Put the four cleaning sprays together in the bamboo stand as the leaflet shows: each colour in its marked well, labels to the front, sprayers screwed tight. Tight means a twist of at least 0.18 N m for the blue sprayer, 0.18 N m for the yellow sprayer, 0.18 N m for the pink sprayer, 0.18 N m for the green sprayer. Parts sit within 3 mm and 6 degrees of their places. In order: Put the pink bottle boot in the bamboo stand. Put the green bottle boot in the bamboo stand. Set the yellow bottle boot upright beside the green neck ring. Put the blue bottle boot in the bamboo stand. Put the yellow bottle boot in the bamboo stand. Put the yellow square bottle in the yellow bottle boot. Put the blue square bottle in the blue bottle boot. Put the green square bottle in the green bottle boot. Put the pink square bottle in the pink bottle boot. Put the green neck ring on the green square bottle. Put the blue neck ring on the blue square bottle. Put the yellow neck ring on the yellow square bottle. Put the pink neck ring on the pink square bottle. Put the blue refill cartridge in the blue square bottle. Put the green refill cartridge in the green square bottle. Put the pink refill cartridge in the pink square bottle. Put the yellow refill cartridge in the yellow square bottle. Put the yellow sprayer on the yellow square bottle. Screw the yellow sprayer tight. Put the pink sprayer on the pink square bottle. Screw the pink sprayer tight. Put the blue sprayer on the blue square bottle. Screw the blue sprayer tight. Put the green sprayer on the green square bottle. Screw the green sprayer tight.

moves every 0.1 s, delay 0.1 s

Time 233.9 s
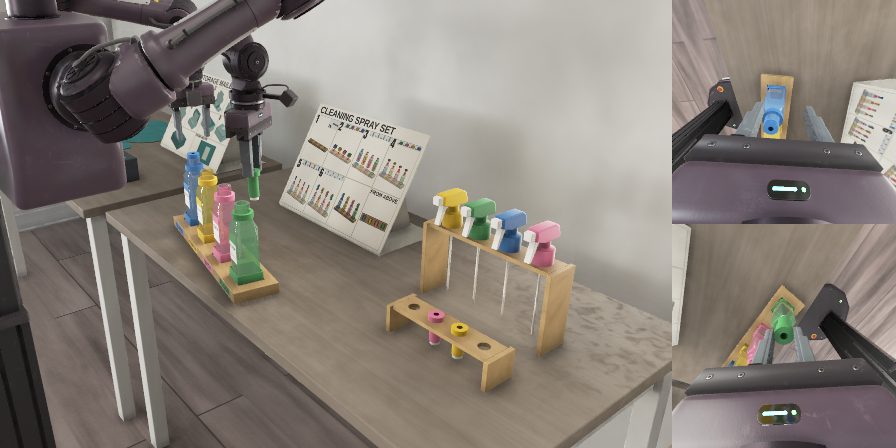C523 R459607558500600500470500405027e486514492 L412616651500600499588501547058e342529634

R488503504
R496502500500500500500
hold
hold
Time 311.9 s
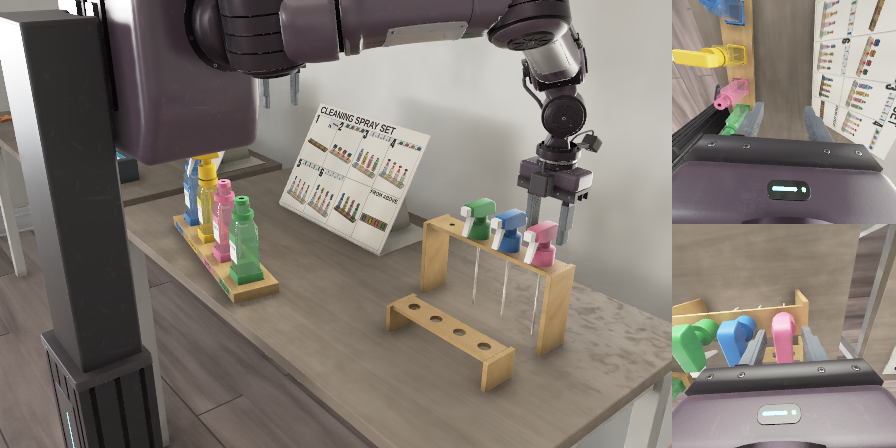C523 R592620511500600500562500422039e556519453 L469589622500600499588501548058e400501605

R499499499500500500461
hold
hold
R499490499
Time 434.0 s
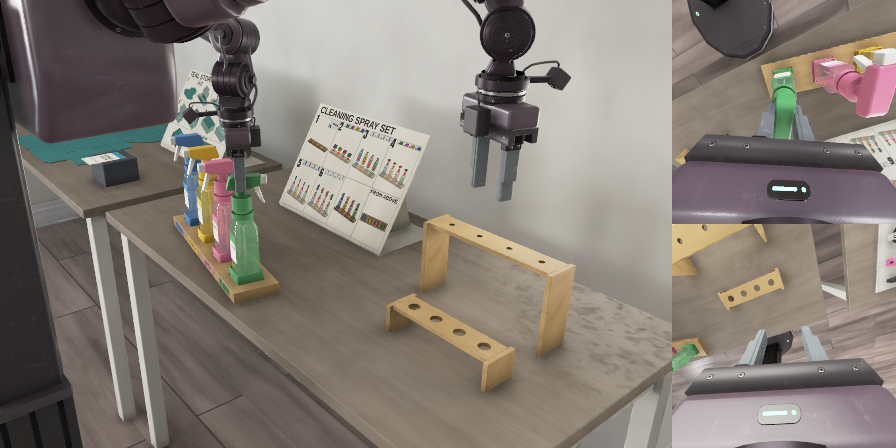C523 R556584470499600500541500409050e528494405 L454616561500600500502500600023e392518590

L498499499500549500500
L498499499500550500500
L498500499499550500500e505492500
L499500500499549500500
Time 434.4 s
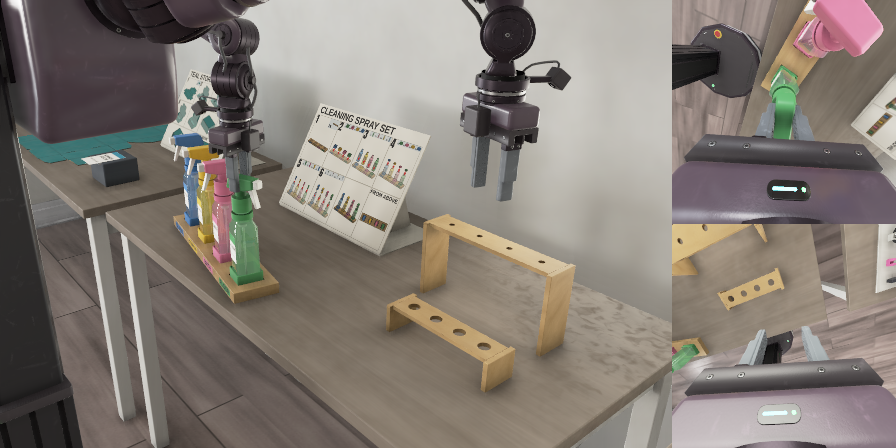C523 R556584470499600500541500409050e528494405 L453616561500600500563500577023e393516591

L499499499500549500500
L499499499500549500500
L498500499499549501500e507493500
L498500499499549501500
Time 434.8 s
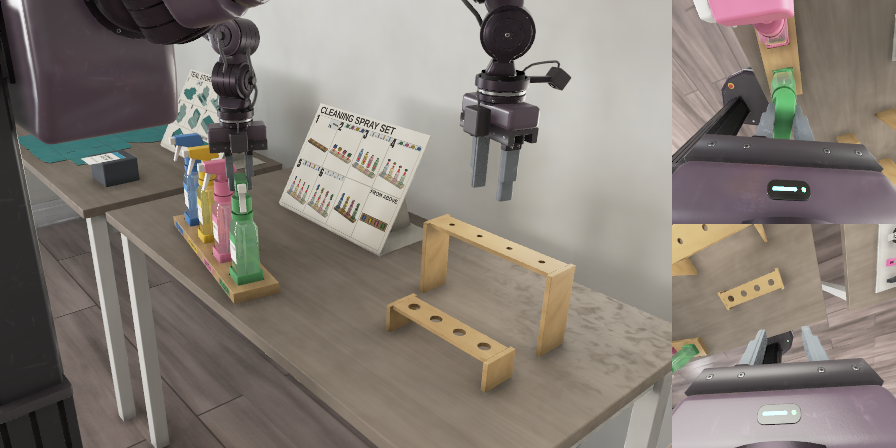C523 R556584470499600500541500409050e528494405 L454617561500600500599500512023e395512590

L498500499500549500500
L498499499500549500500e506490499
L498500500500549501500
L498500500500543501500e506497499
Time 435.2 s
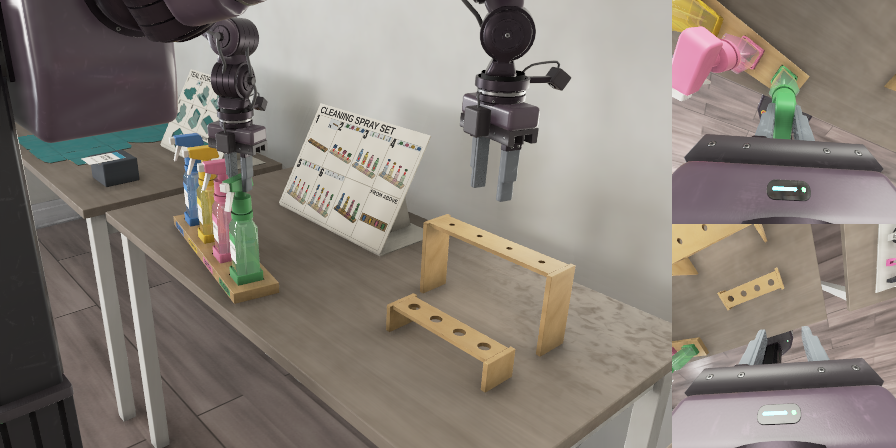C523 R556584469499600500541500409050e528494405 L454617561500600501574500433023e398508590

L498499500500533501500e501505500
L498499500500523501500
L498499500500515501500
L498499500500508500500
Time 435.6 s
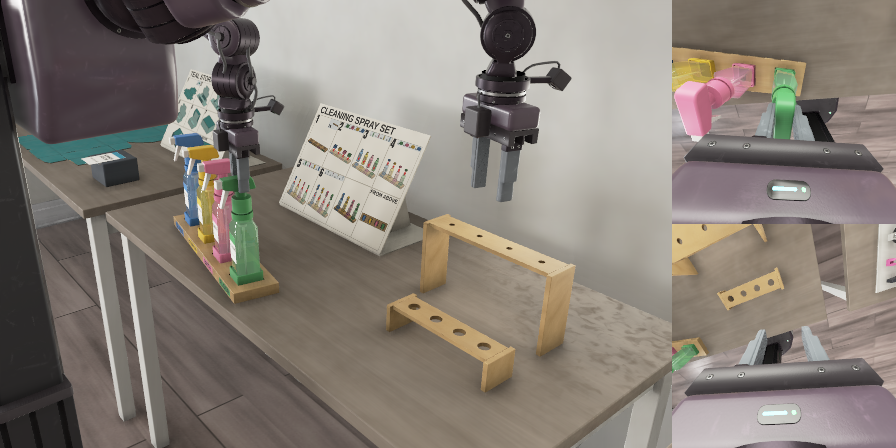C523 R556584470499600500541500409050e528494405 L454617561500600500545500411023e398509590

L498499500500504500500
hold
hold
L498499500500501501527
hold
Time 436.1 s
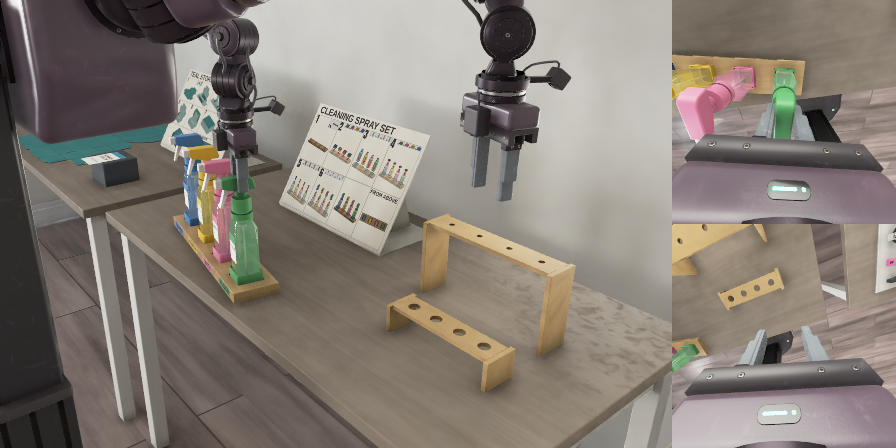C523 R556584469499600500541500409050e528494405 L454617561500600500543500410023e397509590

hold
L498499499
hold
hold
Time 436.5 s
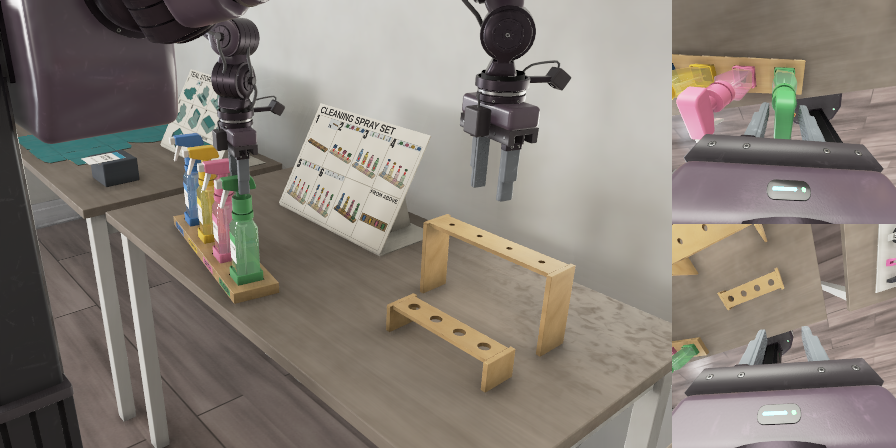C523 R556584469499600500541500409050e528494405 L453617561499600500542500409050e398508590

L499497500
L499487500
L498476500
L494467500
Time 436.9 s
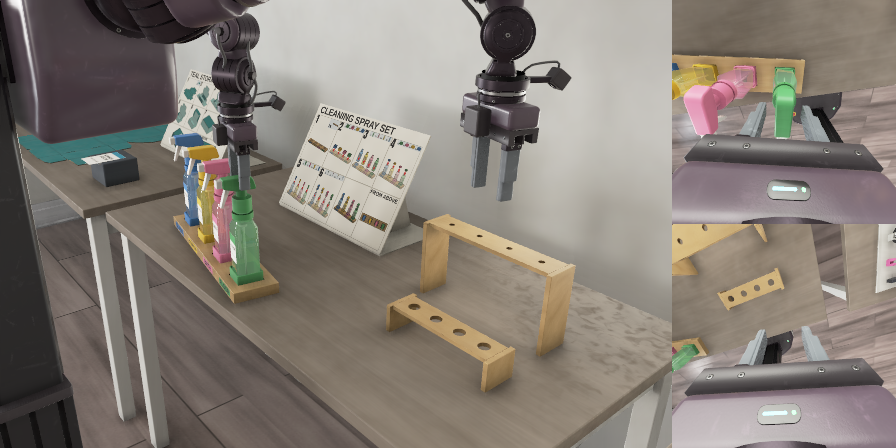C523 R556584470499600500541500409050e528494405 L453611561499600500542501409050e396506590

L488463500
L480465501
L473468502e467487499
L470470503e465490497
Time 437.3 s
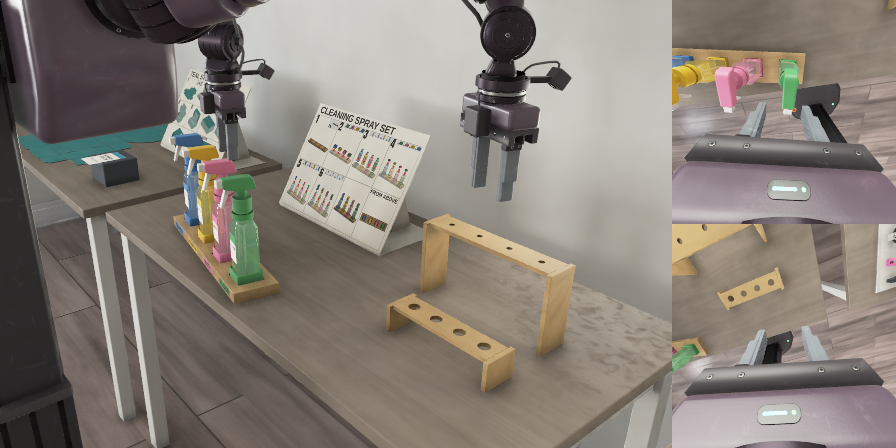C523 R556584469499600500541500409050e528494405 L447597561500600500542501409050e387501590

L471472503e465496496
L476476502e472497495
L482482502e481495495
L490490501e492496497
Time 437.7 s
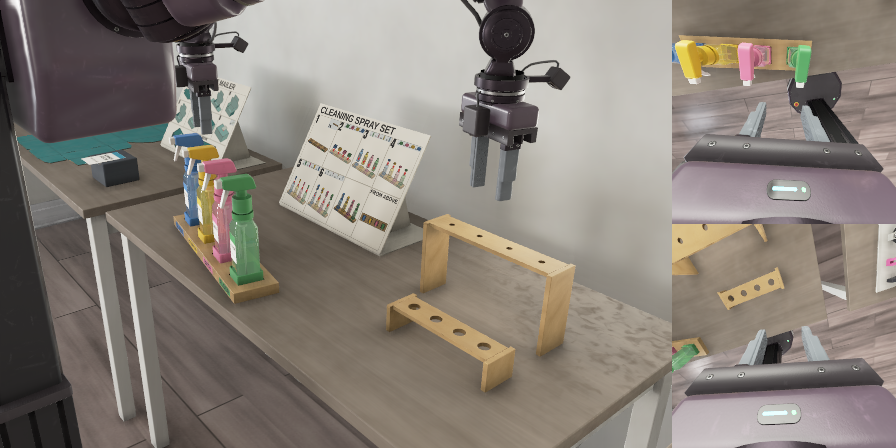C523 R556584470499600500541500409050e528494405 L435585563500600500542500409050e369498587

Le499498500
hold
hold
hold
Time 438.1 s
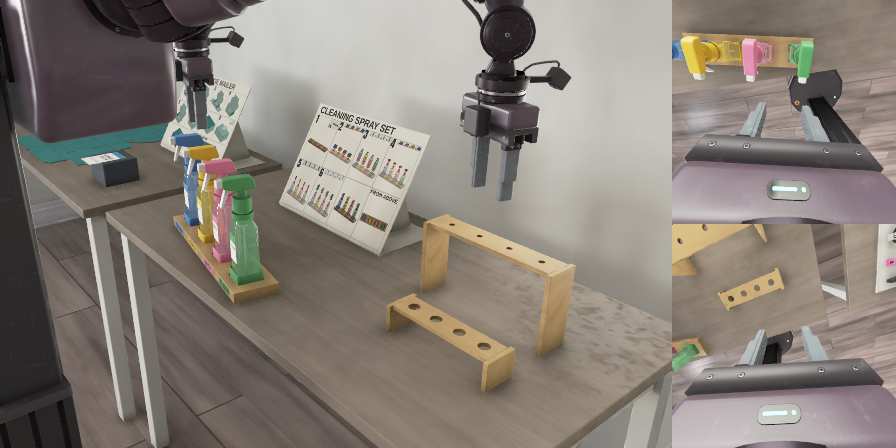C523 R556584470499600500541500409050e528494405 L435584563499600500542500409050e368498587

hold
hold
hold
hold
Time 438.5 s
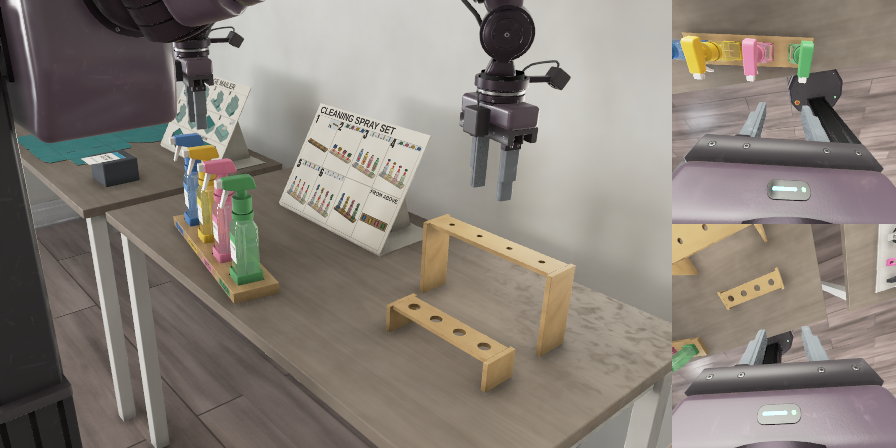C523 R556584469499600500541500409050e528494405 L435584563499600500542501409050e368498587

hold
hold
hold
hold
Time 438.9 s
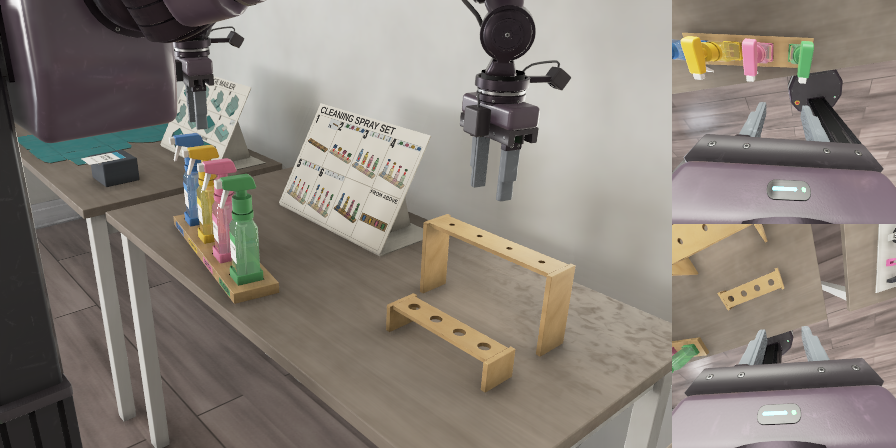C523 R556584470499600500541500409050e528494405 L435584563499600500542501409050e368498587

hold
hold
hold
hold
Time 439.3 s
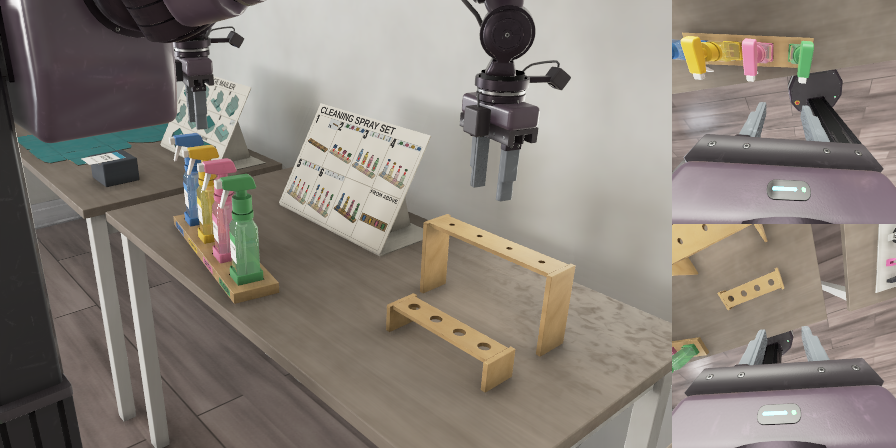C523 R556584470499600500541500409050e528494405 L435584563499600500542501409050e368498587

done
